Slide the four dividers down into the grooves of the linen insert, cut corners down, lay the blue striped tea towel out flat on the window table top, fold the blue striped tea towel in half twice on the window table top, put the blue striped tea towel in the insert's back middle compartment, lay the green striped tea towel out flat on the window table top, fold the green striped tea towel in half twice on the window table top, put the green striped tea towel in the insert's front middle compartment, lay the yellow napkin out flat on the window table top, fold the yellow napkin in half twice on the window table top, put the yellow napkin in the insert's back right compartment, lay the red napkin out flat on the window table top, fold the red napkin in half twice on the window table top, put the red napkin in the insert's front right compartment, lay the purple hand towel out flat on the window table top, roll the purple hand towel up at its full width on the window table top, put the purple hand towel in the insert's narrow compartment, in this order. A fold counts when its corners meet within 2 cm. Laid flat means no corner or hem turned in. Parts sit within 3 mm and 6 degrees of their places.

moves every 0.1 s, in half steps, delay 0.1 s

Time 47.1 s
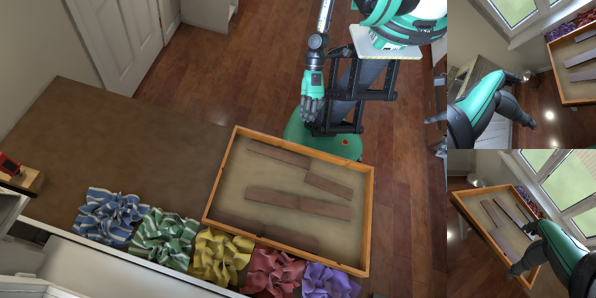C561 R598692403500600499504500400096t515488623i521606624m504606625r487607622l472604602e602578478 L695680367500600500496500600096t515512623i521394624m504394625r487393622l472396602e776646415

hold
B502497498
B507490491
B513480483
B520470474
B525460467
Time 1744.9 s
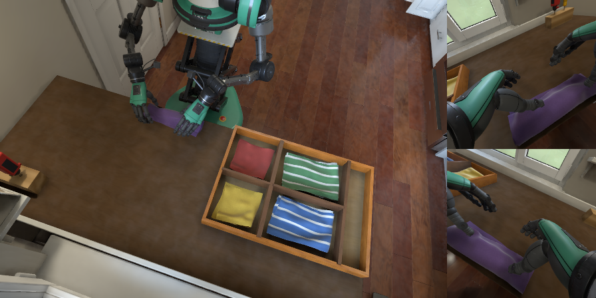C561 R449743427535593488483493402083t515497624i522596625m504596626r487597622l473596607e413729534 L483743415464593511546507589073t560471620i523382618m504383624r487392620l471402606e570733484

Lt487438460m501474482r496473482l490477480
Lt478466479i501492492m500489489r498487489l494487487
Lt490490494i501496496m500494494r500494494l498496495
Lt494497499r500497497l499498498
Rt505502501i500503500m500501500 Ll500499499
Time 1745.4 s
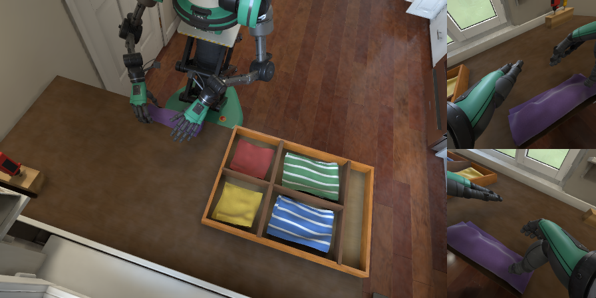C561 R449743427535593488483493402083t515497624i522596625m504596626r487597622l473596607e413729534 L483743415464593511546507589031t559398574i527357597m504347602r482356598l460378586e570733484

Rt531519500i501512497m500510500r500504499
Rt553547488i503532485m500526497r499517496l497507497 Ll500501500
Rt550571469i504539477m500539490r498528491l493515491
Rt517579455i504529480m500544477r496535484l490521484
Rt487562460m500524485r497526484l491520483
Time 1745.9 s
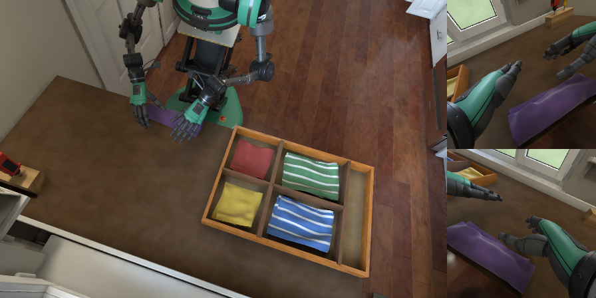C561 R449743427535593488483493402062t576556605i525634607m504632619r486621616l468605602e413729534 L483743415464593511546507589030t556396574i527356597m504346602r482355597l460378585e570733484

Ri501505494m500510491r498513490l494512488
Rt486513492i500504495m500505495r499508492
Rt494503499r499506494l499502497
R501502504498500501500t497501501l499503497 L503500505498500499500
R503506511495500505500 L504504509494502498500
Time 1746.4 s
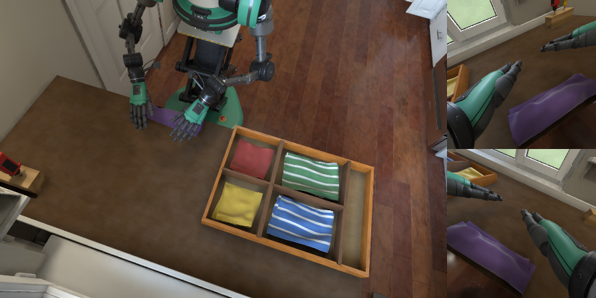C561 R449743427535593487483493402029t556604574i526643597m504653603r483644598l460621587e413729534 L483743415464593511546507589030t556396574i527356597m504346602r482355597l460377585e570733484

R505508518491500508500 L505506518490502499500
R509512526489498509500t501500500 L509510526484500498500
R510514532486498513500 L512514532480500496500
R511516536485500517500 L514518537478502496500
R510518538483500516500t499500500 L514518539476502497500
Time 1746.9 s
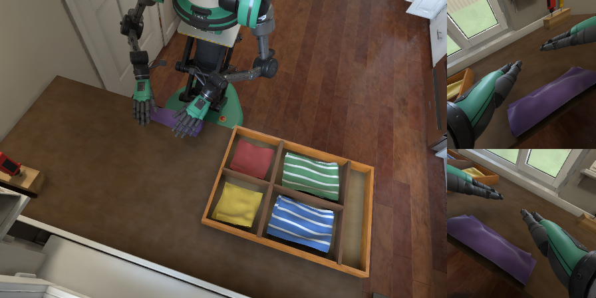C561 R451746432527594479485482403030t557604574i526644597m504653602r482645597l460623585e413729542 L485745421466594499546518587030t556396574i527356597m504346602r482355597l460377585e575734491

R512520539483498516500 L514520539476502497500
R512522539482498518500t498501500 L514522539476500497500
R513524541482498518500 L515522542476500495500
R515526542483500516500 L515524542476500495500
R514528539483500516500t499500500 L514528539478500496500
